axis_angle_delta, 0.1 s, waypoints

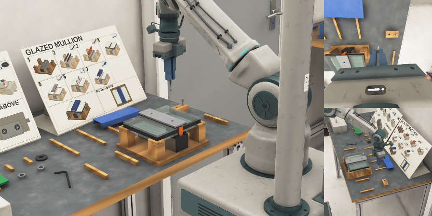R 632 -199 1008, 1 0 -100, 9 -100 0, 8. Base. Camera -609 947 1558, 70 -62 -36, -67 -74 -3

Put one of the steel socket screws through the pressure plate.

position: -2.2 5.1 1.7; rotation: 0.01 0.03 1.00 14.4; gripper: 0.0
base: 0.0 0.0 0.0
